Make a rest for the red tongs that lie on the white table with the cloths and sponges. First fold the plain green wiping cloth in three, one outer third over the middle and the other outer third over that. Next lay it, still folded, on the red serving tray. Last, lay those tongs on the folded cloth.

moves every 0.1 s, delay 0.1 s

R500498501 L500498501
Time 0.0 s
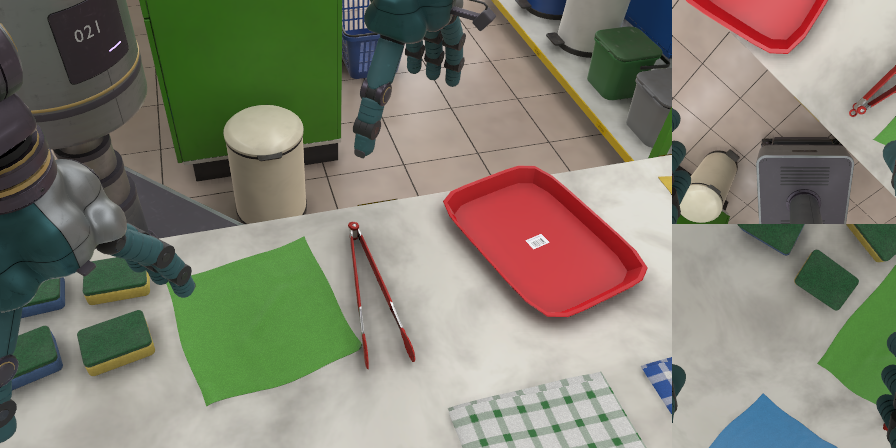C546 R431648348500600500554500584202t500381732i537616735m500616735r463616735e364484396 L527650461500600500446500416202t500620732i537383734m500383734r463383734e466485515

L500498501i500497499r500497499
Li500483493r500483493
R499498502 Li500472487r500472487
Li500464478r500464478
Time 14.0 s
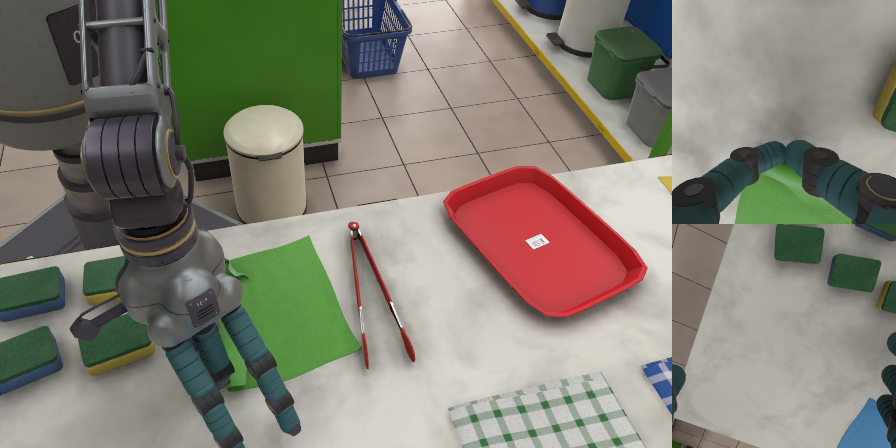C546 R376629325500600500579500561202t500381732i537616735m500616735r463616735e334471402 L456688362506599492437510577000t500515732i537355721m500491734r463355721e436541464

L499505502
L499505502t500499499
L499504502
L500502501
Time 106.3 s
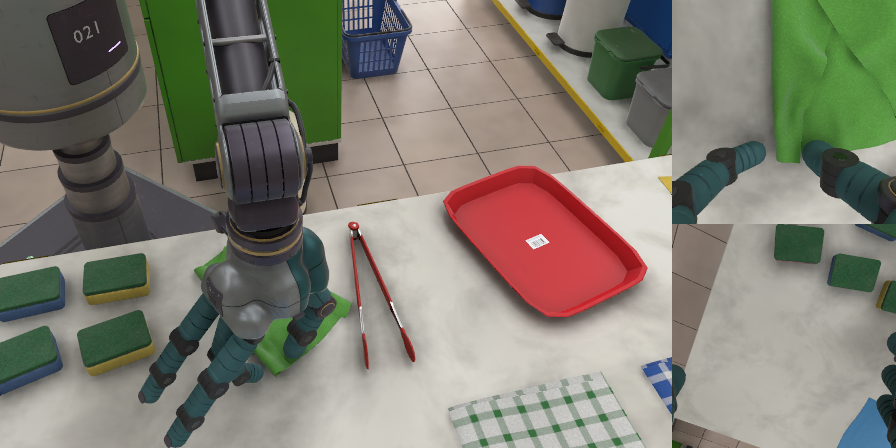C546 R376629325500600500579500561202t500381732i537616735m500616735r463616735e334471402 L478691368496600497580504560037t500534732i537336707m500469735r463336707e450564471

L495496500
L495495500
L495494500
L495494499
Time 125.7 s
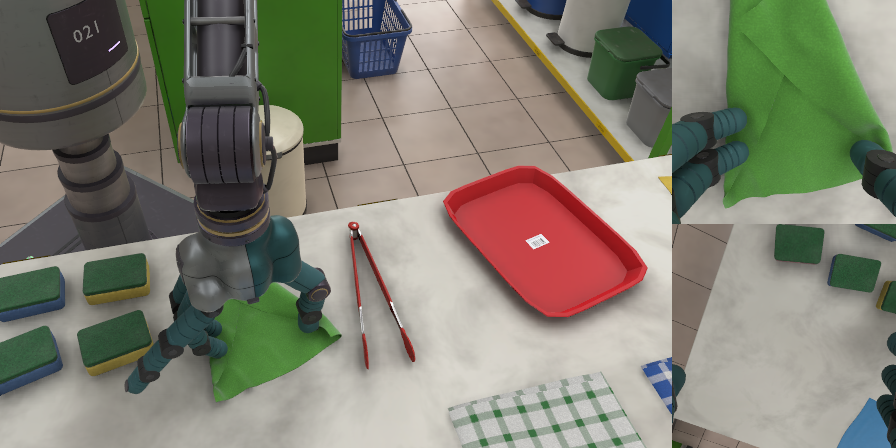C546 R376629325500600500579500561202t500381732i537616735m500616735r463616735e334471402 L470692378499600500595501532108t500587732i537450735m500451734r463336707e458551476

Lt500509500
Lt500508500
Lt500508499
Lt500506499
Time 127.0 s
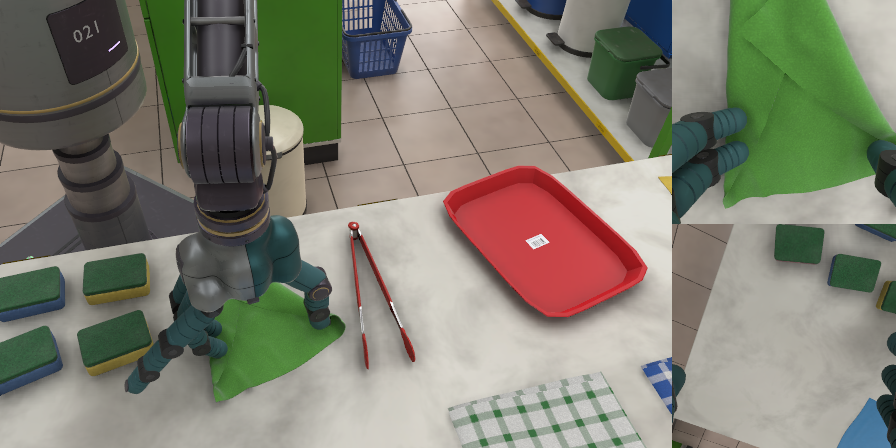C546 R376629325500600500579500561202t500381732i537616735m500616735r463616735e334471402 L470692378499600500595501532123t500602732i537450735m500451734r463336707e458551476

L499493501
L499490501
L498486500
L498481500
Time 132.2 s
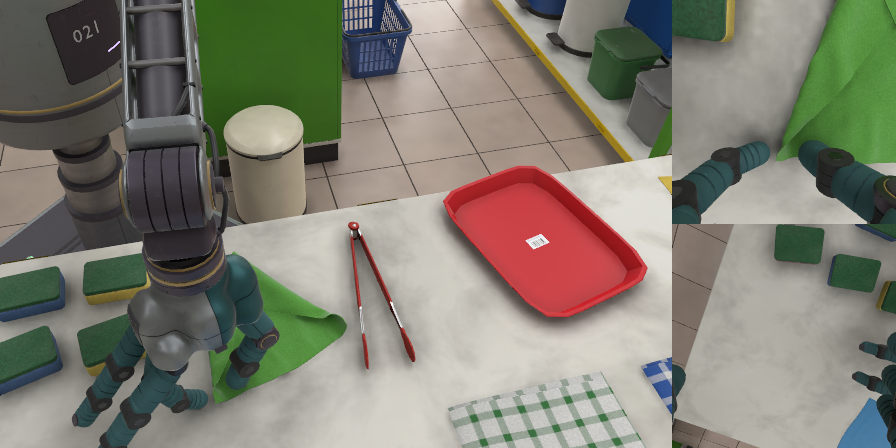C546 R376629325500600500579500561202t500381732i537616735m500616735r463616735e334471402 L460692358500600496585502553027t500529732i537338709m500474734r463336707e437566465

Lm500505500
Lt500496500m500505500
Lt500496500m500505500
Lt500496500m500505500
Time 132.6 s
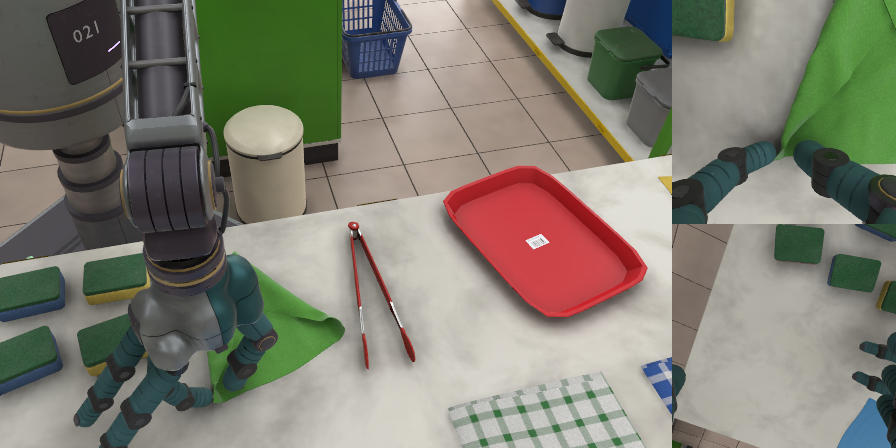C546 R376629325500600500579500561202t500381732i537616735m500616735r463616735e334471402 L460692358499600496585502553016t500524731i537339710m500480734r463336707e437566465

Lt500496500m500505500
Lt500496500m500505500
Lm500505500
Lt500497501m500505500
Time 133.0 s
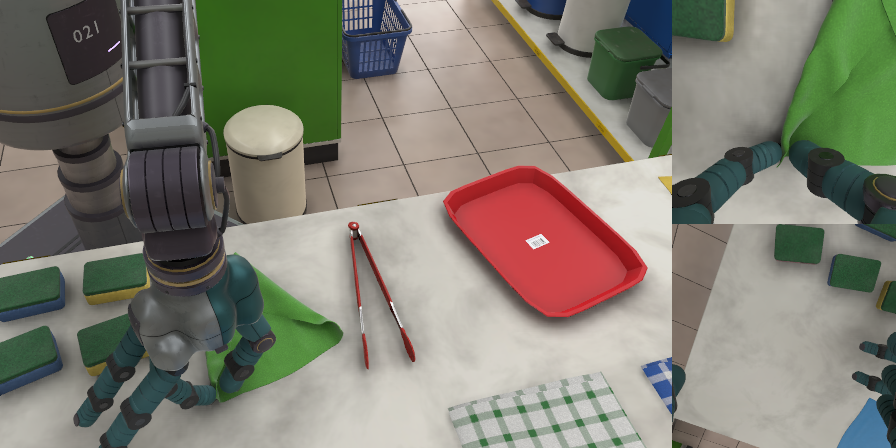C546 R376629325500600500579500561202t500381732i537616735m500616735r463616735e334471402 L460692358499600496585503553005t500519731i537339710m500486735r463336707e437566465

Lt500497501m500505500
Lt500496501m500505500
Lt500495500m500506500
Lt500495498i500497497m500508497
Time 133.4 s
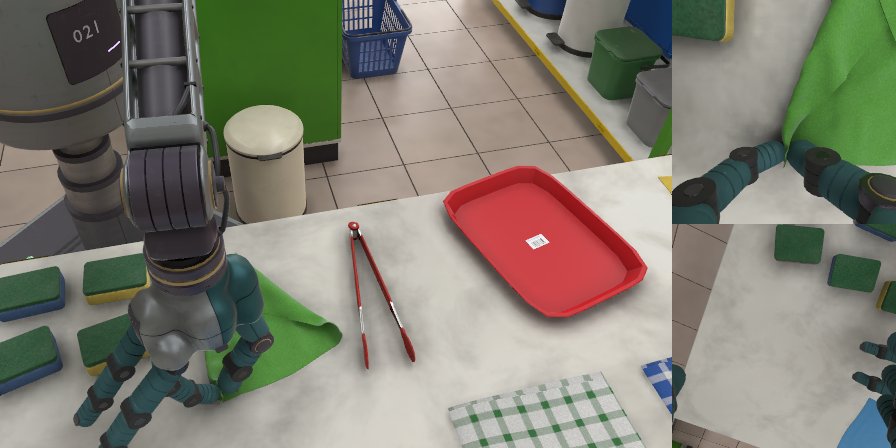C546 R376629325500600500579500561202t500381732i537616735m500616735r463616735e334471402 L460691358499600496585503553000t500517733i537339710m500489736r463336707e437566465

Lt500485494i500501501m500523489r500507506
Lt500475488i500506505m500536480r500510508
Lt500473487i500510508m500540477r500510508
Lt500473487i500511509r500510508
Li500510508r500510507
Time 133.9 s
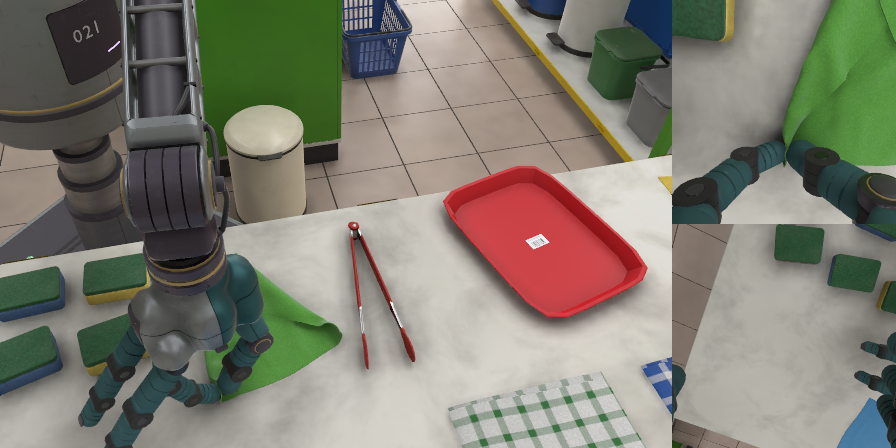C546 R376629325500600500579500561202t500381732i537616735m500616735r463616735e334471402 L460691358499600496585502553000t500517732i537345715m500490735r463345714e437566465

Li500508505r500511507
Li500505503r500511507
Li500505503r500511506
Li500508505r500511506
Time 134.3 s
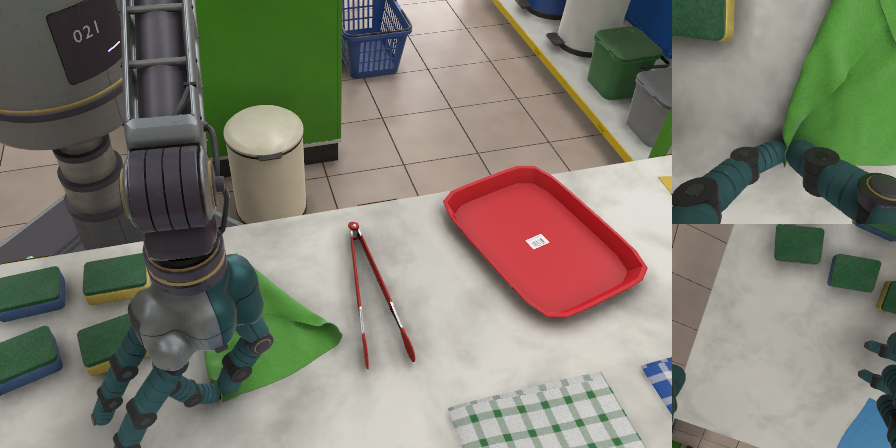C546 R376629325500600500579500561202t500381732i537616735m500616735r463616735e334471402 L460691358499600496585502553000t500516732i537357723m500490735r463358723e437566465

L499496504500500501500r500511506
L502490505500500503500i500505503r500510505
L506486506499500504500i500503501
L510484508499500505500i500502501
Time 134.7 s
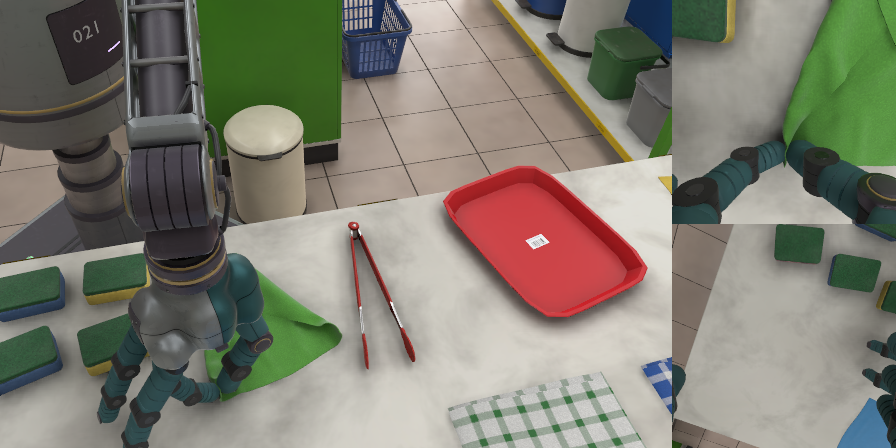C546 R376629325500600500579500561202t500381732i537616735m500616735r463616735e334471402 L461690358497600496585504553000t500516732i537365728m500490735r463374731e439565465

L511486510499499504500i500503501
L511489511500499503500i500504502
L512492511499499502500
L513493511499499502500i500504501
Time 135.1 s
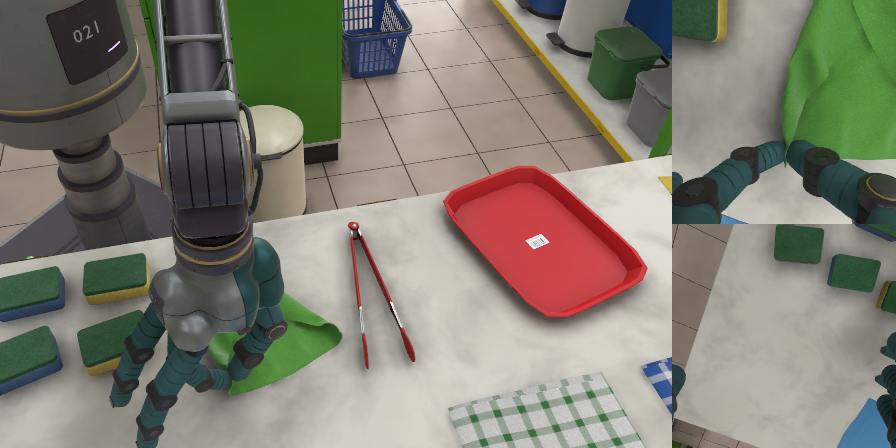C546 R376629325500600500579500561202t500381732i537616735m500616735r463616735e334471402 L465686360493600495584508553000t500516732i537369730m500490735r463375732e445562468

L515494511499499502500i500503501
L514495510i500503501
L514497511500499501500i500503501
L514499511500499501500
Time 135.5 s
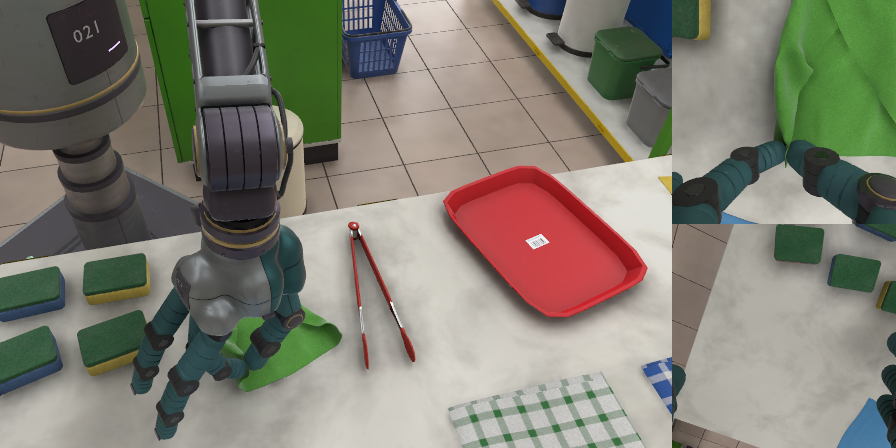C546 R376629325500600500579500561202t500381732i537616735m500616735r463616735e334471402 L470684363491599494584511554000t500516732i537373731m500490735r463375732e451559471

L514500511500498501500
L514500510
L514502511
L513503510500499500500
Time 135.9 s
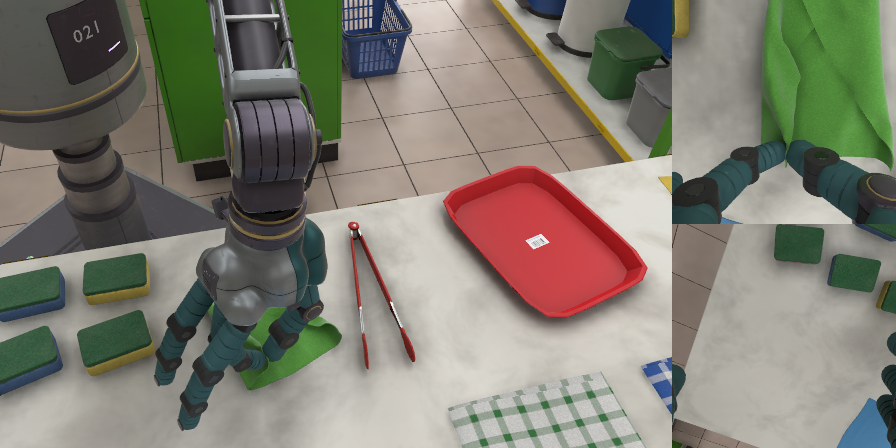C546 R376629325500600500579500561202t500381732i537616735m500616735r463616735e334471402 L476685367490599494582512556000t500516732i537376732m500490735r463375732e455559474

L510502509
L504500505
hold
hold
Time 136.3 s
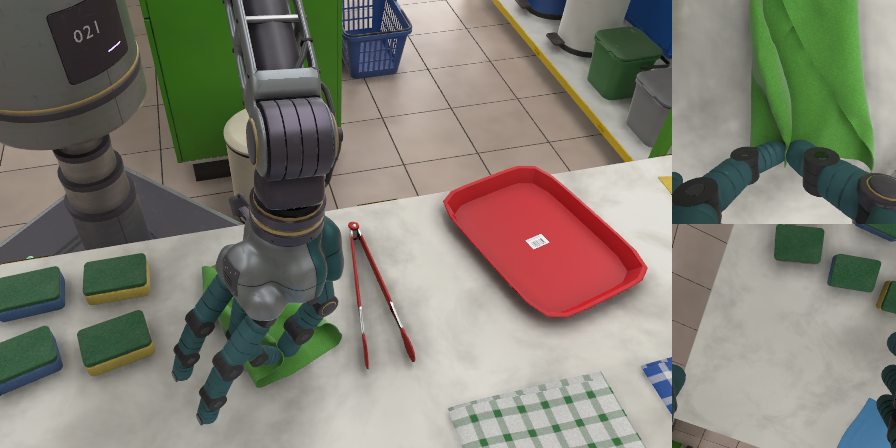C546 R376629325500600500579500561202t500381732i537616735m500616735r463616735e334471402 L481687370489599494582512556000t500516732i537376732m500490735r463375732e457560475

hold
L499498503499499499500
hold
L502498503
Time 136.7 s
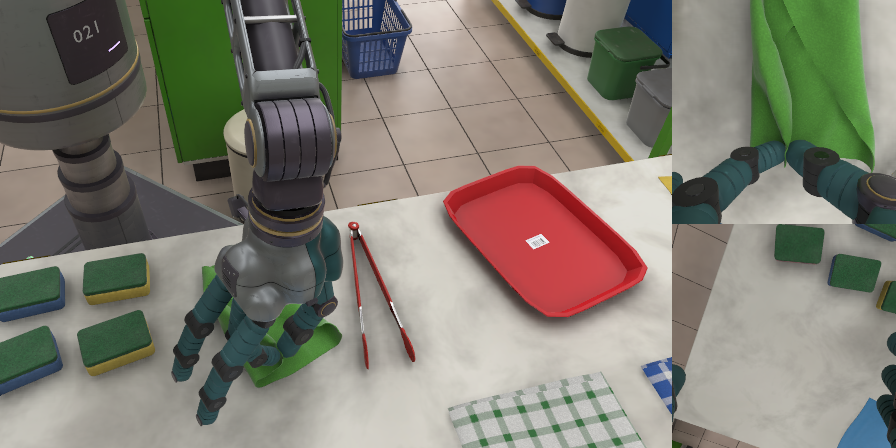C546 R376629325500600500579500561202t500381732i537616735m500616735r463616735e334471402 L480687370490599493581512557000t500516732i537376732m500490735r463375732e458559476

L505499503501501500500
L507501504501500499500
L506503504501500498500
L507503503501500497500
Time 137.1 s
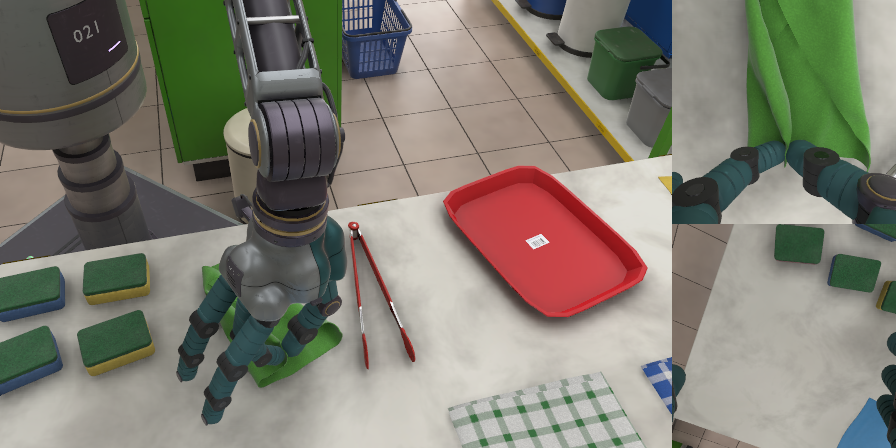C546 R376629325500600500579500561202t500381732i537616735m500616735r463616735e334471402 L483688370491599494581511557000t500516732i537376732m500490735r463375732e456561475

L506504502502500497500
L504503502
L502501503
L500499503
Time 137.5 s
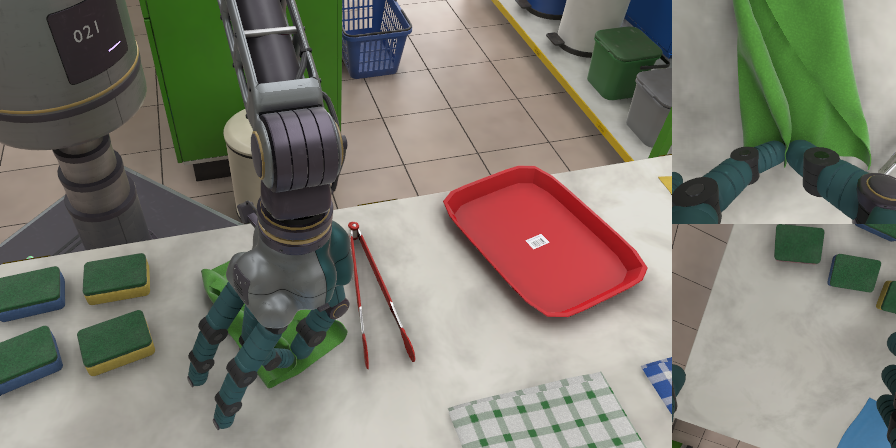C546 R376629325500600500579500561202t500381732i537616735m500616735r463616735e334471402 L485690370493600496582508557000t500516732i537376732m500490735r463375732e452566473

hold
hold
hold
hold
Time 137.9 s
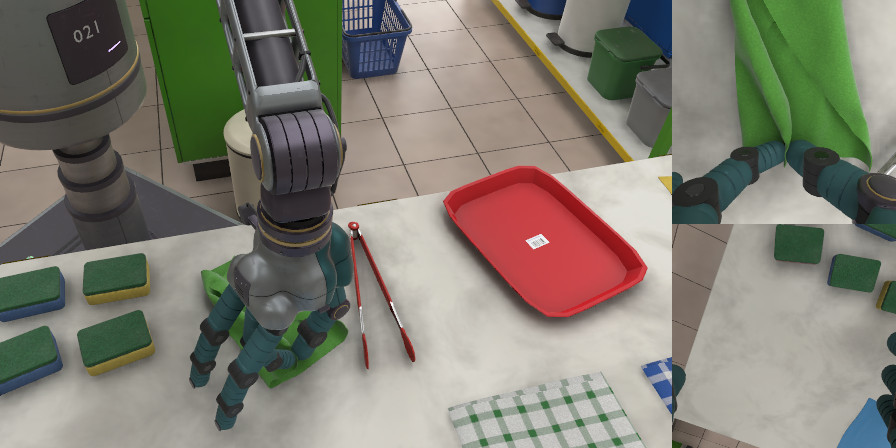C546 R376629325500600500579500561202t500381732i537616735m500616735r463616735e334471402 L485690370494600496582507557000t500516732i537376732m500490735r463375732e452566473

L499497503
L499496504
hold
hold
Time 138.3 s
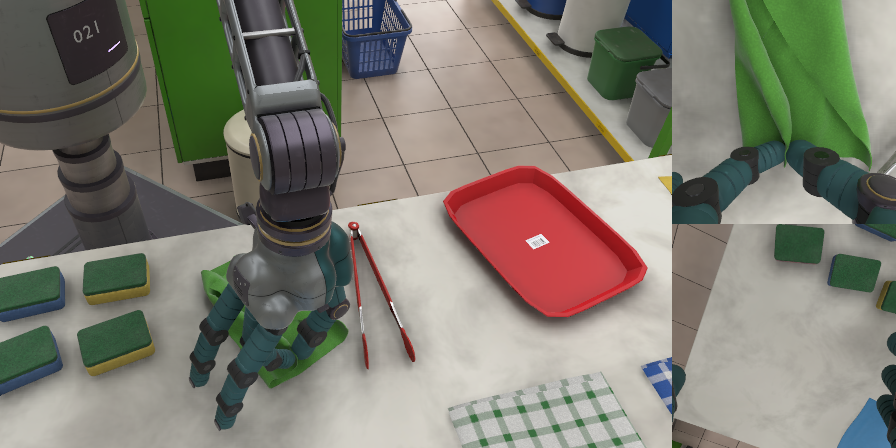C546 R376629325500600500579500561202t500381732i537616735m500616735r463616735e334471402 L485690370494600496582507557000t500516732i537376732m500490735r463375732e453566473

hold
hold
L498498503500500499500t500475488i500497499m500537479r500498499
L498498503500500498500t500486493i500483491m500521488r500483491
L499498503501500497500t500500498i500472484m500500497r500478488
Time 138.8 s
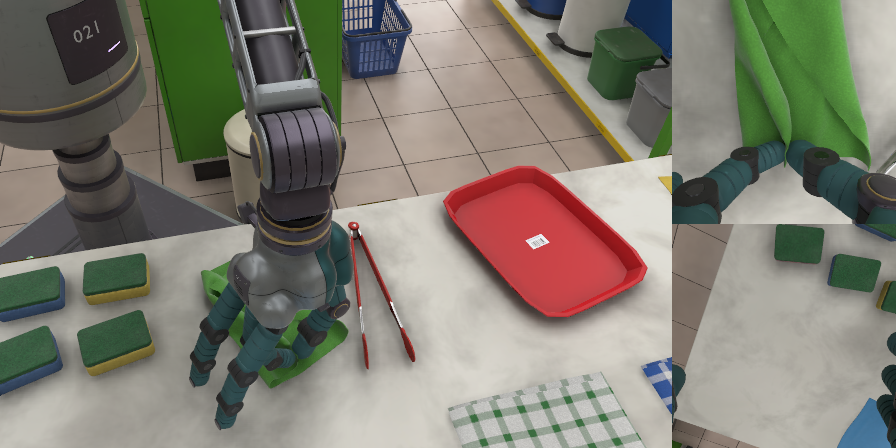C546 R376629325500600500579500561202t500381732i537616735m500616735r463616735e334471402 L485690370494600496582507557000t500516732i537375732m500490735r463375732e453565473

L500498503t500505500m500491499r500472482
L501499505502500498500t500506501i500479485m500491500r500476483
L504499507502500498500t500506501i500485488m500491501
L505498507501500497500t500503500m500497500r500492494
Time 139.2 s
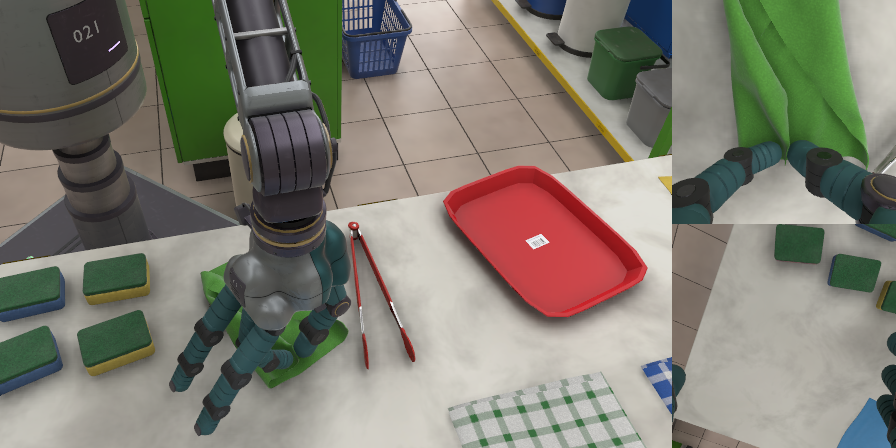C546 R376629325500600500579500561202t500381732i537616735m500616735r463616735e334471402 L486690371497600498582503557008t500520732i537346715m500483734r463343713e452565472

L506497508501500497500t500501500
L506495508i500499499m500501500
L505495507
L505491506
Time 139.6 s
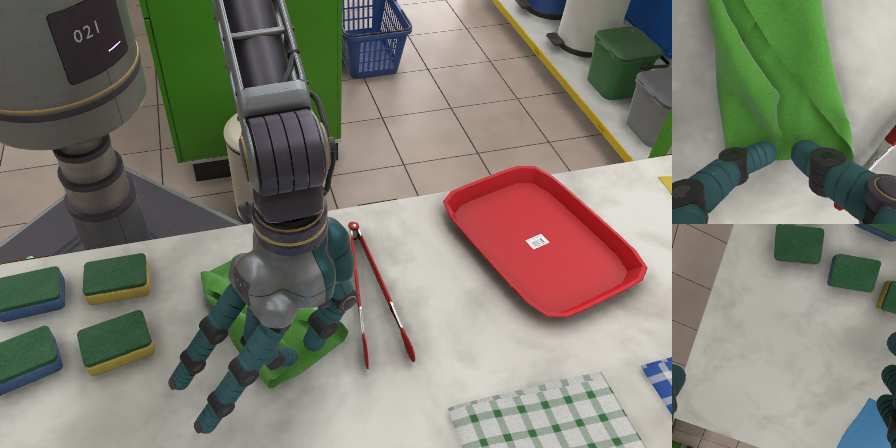C546 R376629325500600500579500561202t500381732i537616735m500616735r463616735e334471402 L488690373500600500582500557014t500522732i537336707m500480734r463336707e452563473

L503487506
L503482505
L502481505
L502481505e502500500
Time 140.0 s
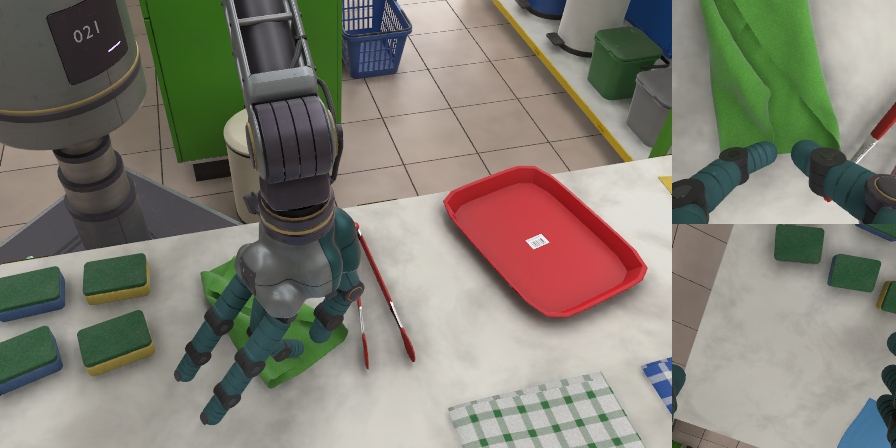C546 R376629325500600500579500561202t500381732i537616735m500616735r463616735e334471402 L490687374501600499582500557014t500522732i537336707m500481734r463336707e455559474

Re502505496 L502483506501500501500
L502488504
hold
hold
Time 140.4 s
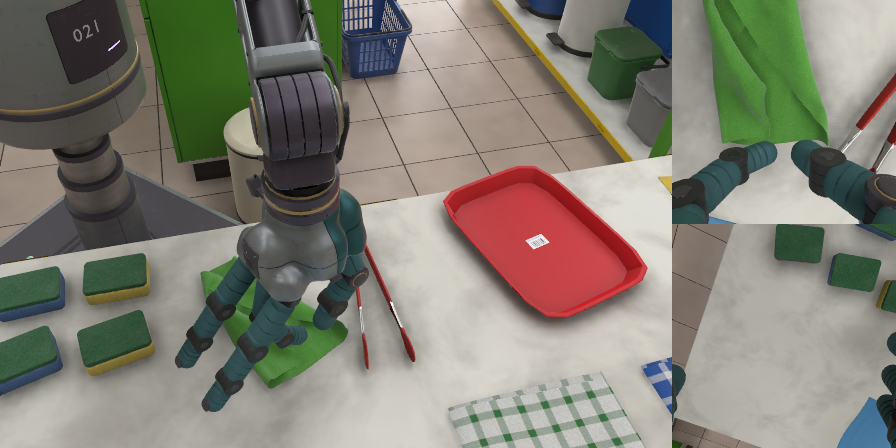C546 R376630325500600500579500561202t500381732i537616735m500616735r463616735e334472402 L492681375500600500582500557014t500522732i537336707m500481734r463336707e458555476

hold
hold
hold
hold
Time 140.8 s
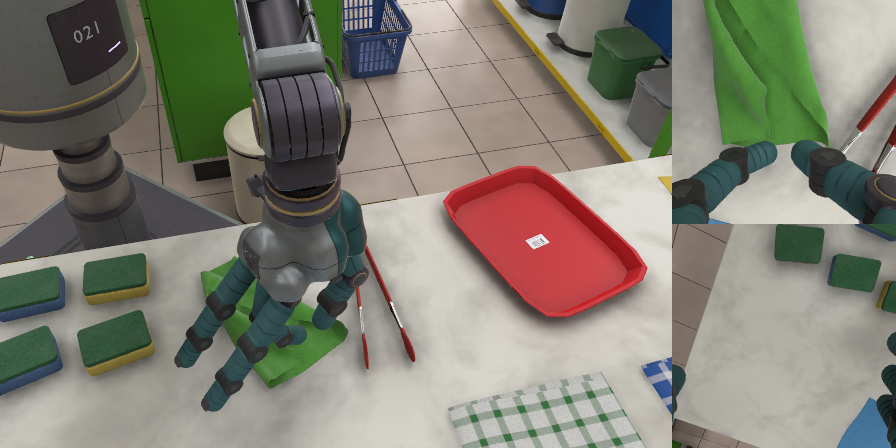C546 R376629325500600500579500561202t500381732i537616735m500616735r463616735e334471402 L491681375500600500582500557014t500522732i537336707m500481734r463336707e458556476

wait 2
L495506502500499500500
L490514503500498500500
L488521503500497500500
L491520503
L495516503
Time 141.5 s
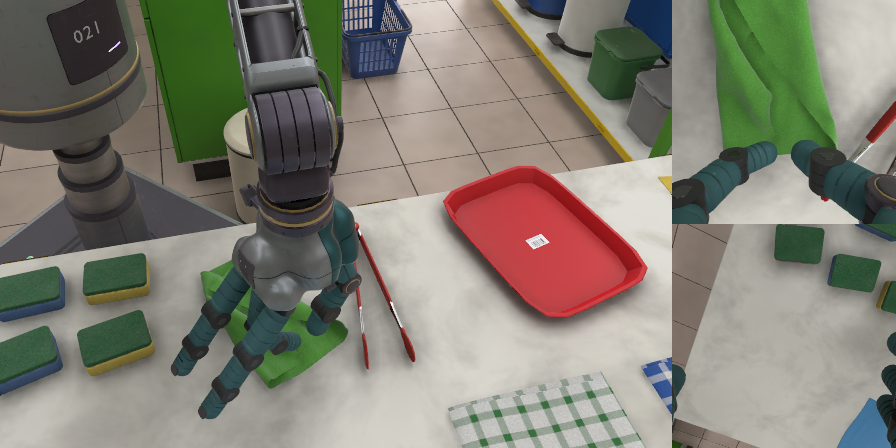C546 R376629325500600500579500561202t500381732i537616735m500616735r463616735e334471402 L489686375500600501580500559014t500522732i537336707m500481734r463336707e456559475

L498510502
L498504501499501500500
L496500499499502500500
L494498497499504499500
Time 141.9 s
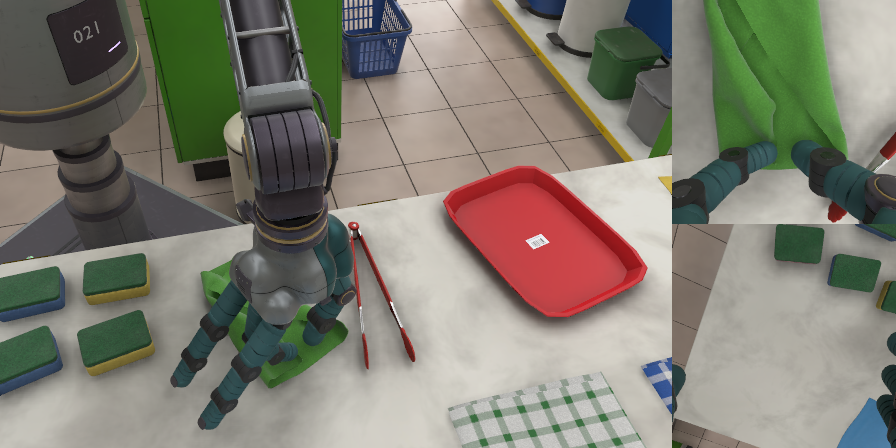C546 R376629325500600500579500561202t500381732i537616735m500616735r463616735e334471403 L487692375500600501580500560013t500522732i537336707m500481734r463336707e455563474

L492498496500505499500
L490498495500506500500
L490498495500506500500
L490498495499506500500
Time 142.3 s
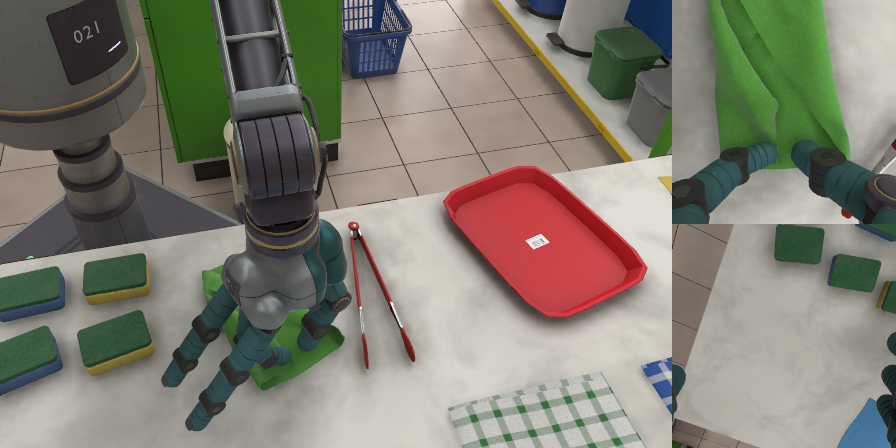C546 R376629325500600500579500561202t500381732i537616735m500616735r463616735e334471402 L485691373500600501584500554013t500522732i537336707m500481734r463336707e452564473

L490498496499506500500
L492498497499505500500
L494497498500503500500
L496495500
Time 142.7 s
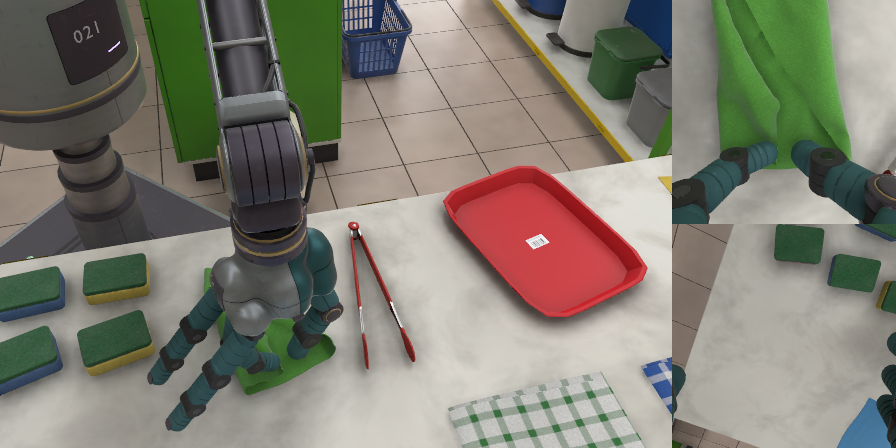C546 R376629325500600500579500561202t500381732i537616735m500616735r463616735e334471402 L482692370500600500588500547013t500522732i537336707m500481734r463336707e450566471

L497493502
L499493503499500499500
hold
hold
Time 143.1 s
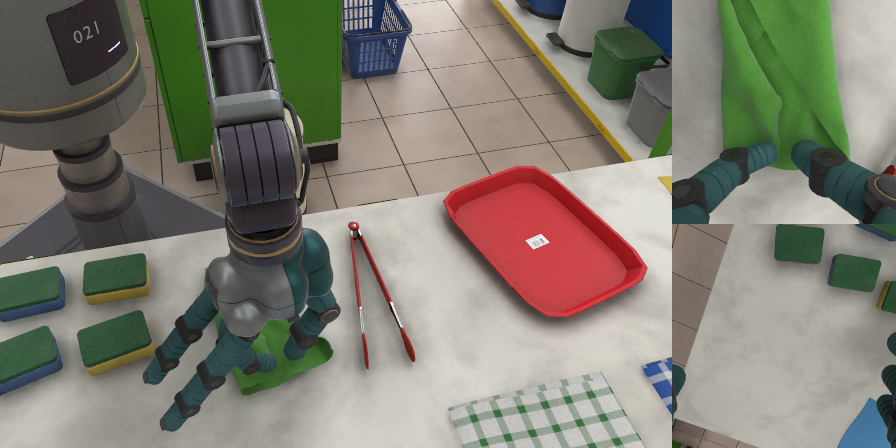C546 R376629325500600500579500561202t500381732i537616735m500616735r463616735e334471402 L481690370500600500589500546013t500522732i537336707m500481734r463336707e449565471

hold
hold
L501489503t500504500m500495500
L504480504500498500500t500507500m500492500
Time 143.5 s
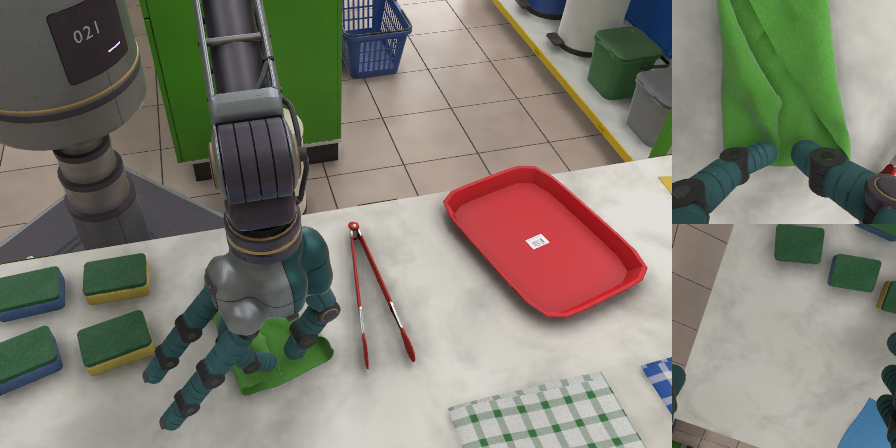C546 R376629325500600500579500561202t500381732i537616735m500616735r463616735e334471402 L481690370500600500589500546013t500522732i537336707m500481734r463336707e450564471

L510475506500497500500
L515478510500496501500
L520486512500495501500
L524491513500495501500
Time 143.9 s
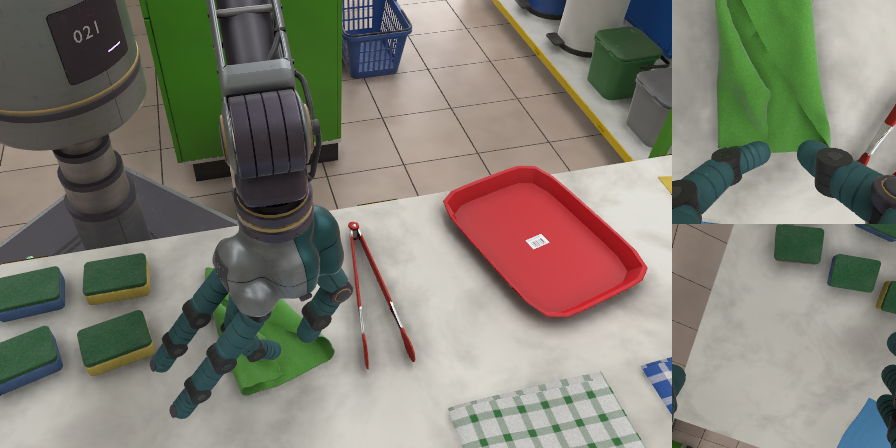C546 R376629325500600500579500561202t500381732i537616735m500616735r463616735e334471402 L486682372501600500587500550027t500529732i537336707m500473734r463336707e453557473

L523495513501495501500
L520496512500496500500
L511496508
L504497505500499499500
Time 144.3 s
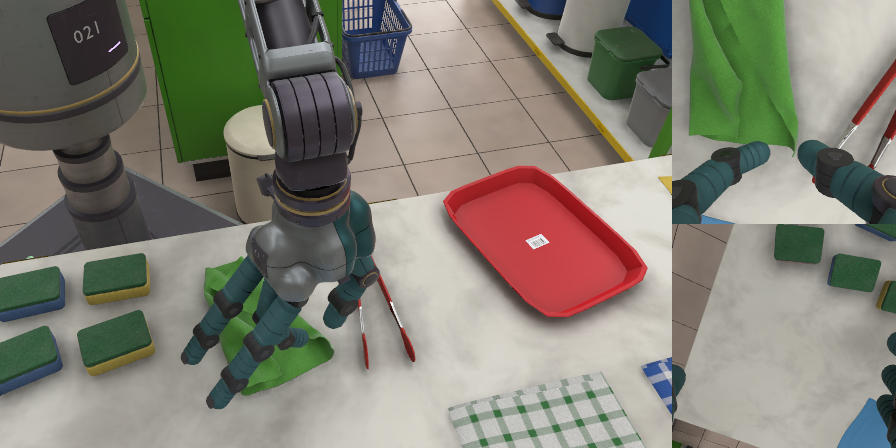C546 R376629325500600500579500561202t500381732i537616735m500616735r463616735e334471402 L495681376500600500583500555028t500529732i537336707m500473734r463336707e457558475

hold
hold
L499498502
L500503501499502500500
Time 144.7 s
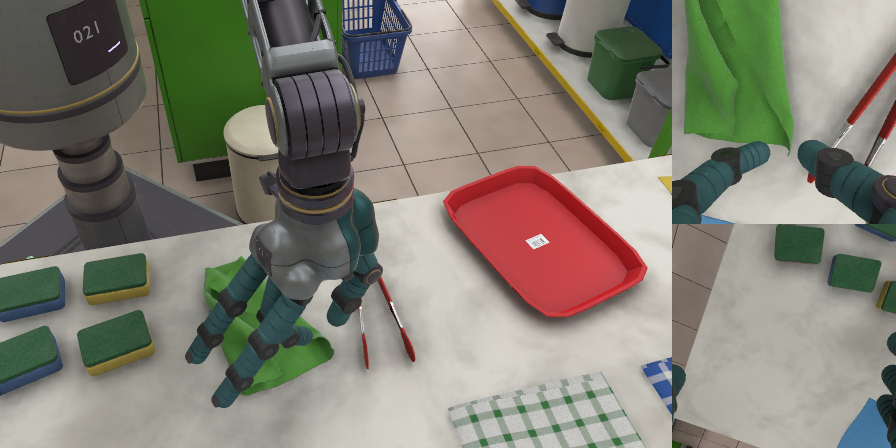C546 R376629325500600500579500561202t500381732i537616735m500616735r463616735e334471402 L495681376500600500583500556028t500529732i537336707m500473734r463336707e458557476

L502510499498504501500
L502517498498505501500
L501519499498503500500
L499516501498501499500
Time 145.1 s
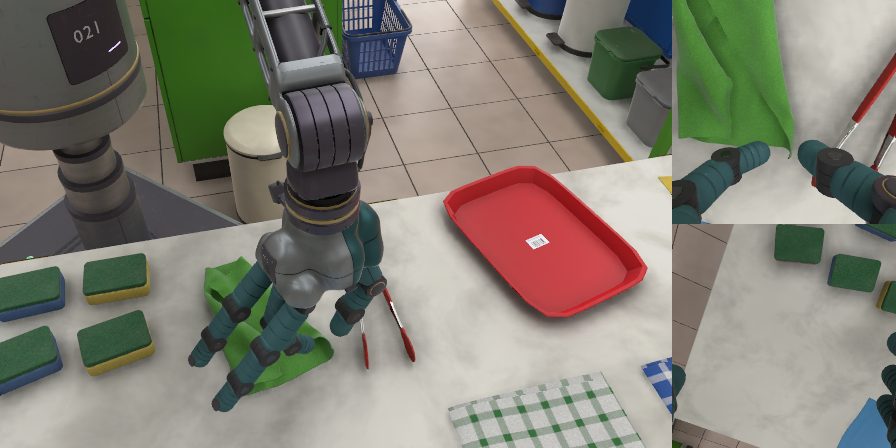C546 R376629325500600500579500561202t500381732i537616735m500616735r463616735e334471402 L496686374498600498586502551028t500529732i537336707m500473734r463336707e456563475

L499511503
L500506503498500499500
hold
hold
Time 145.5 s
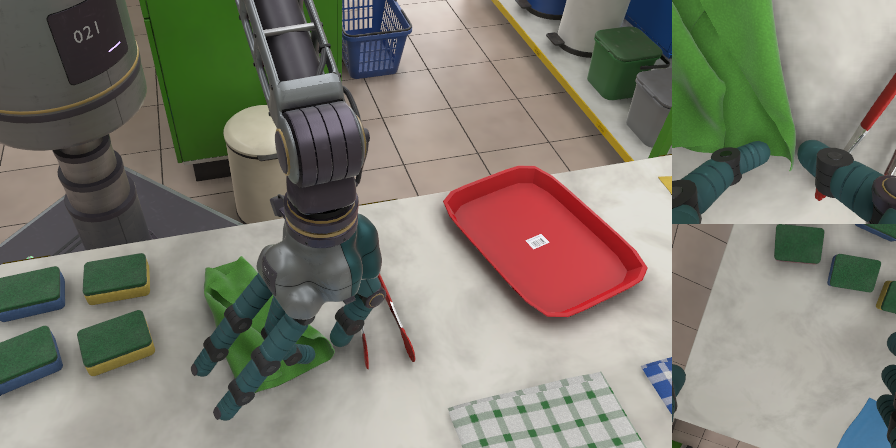C546 R376629325500600500579500561202t500381732i537616735m500616735r463616735e334471402 L496691374499600497586502551028t500529732i537336707m500473734r463336707e456567475

hold
hold
L498498503
hold
L499497503t500495500m500505500
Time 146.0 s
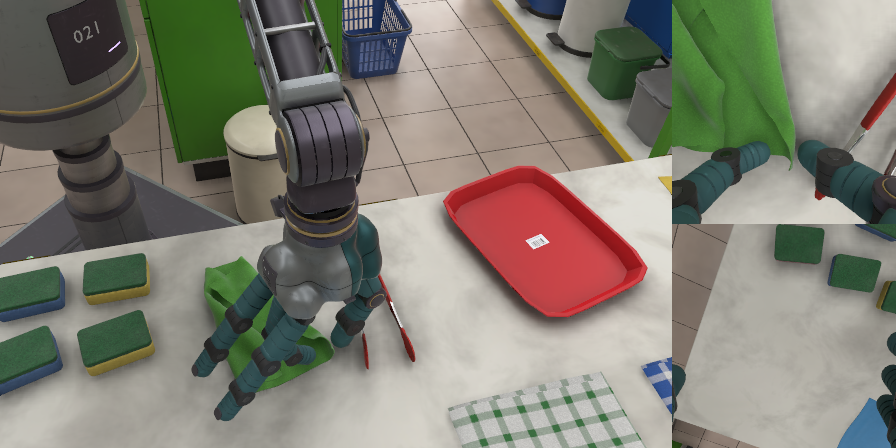C546 R376629325500600500579500561202t500381732i537616735m500616735r463616735e334471402 L496691374499600496586502551028t500529732i537336707m500473734r463336707e456566476

L500497504499500501500
L501497504499500502500t500495500m500505500
Lt500495500m500505500
Lt500495500m500505500
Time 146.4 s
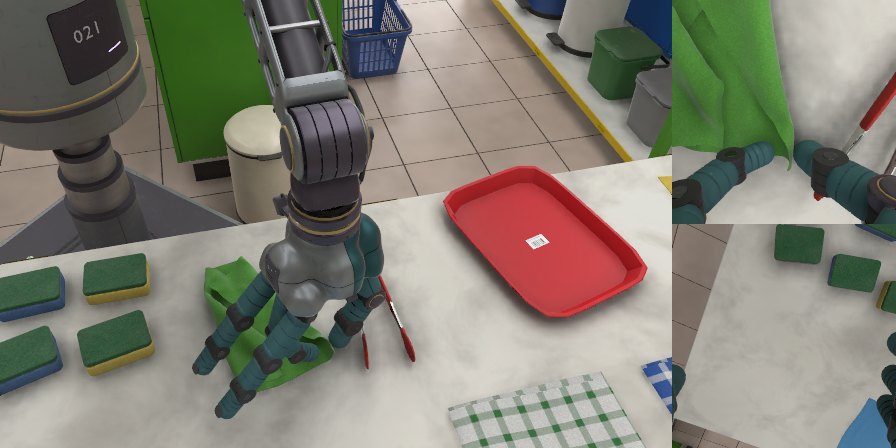C546 R376629325500600500579500561202t500381732i537616735m500616735r463616735e334471402 L496691374498600496586504551018t500524732i537336707m500478734r463336707e457565476

Lt500495500m500505500
Lt500495500m500505500
Lt500495500m500505500
Lt500495500m500505500
